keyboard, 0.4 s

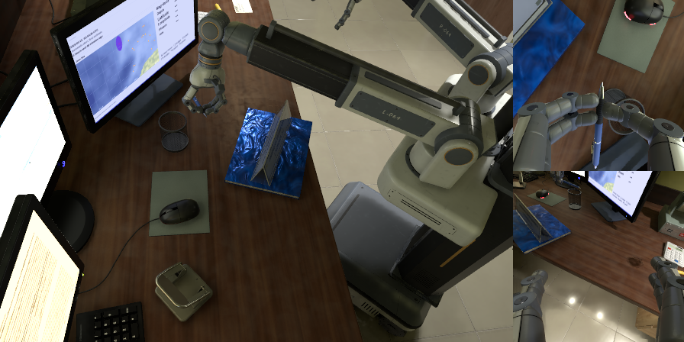R 306 684 1210, -76 54 -36, -53 -20 82, 126, tips 0 -75 146, 12 74 147, -12 74 147. L -76 760 758, -11 97 -20, -89 -18 -41, 3, tips 0 12 129, 12 -8 130, -12 -8 131. Camera 919, 8 80 60, 100 -10 0

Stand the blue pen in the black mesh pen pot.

L> a16 r21 s2 k13 e8 j1 x3
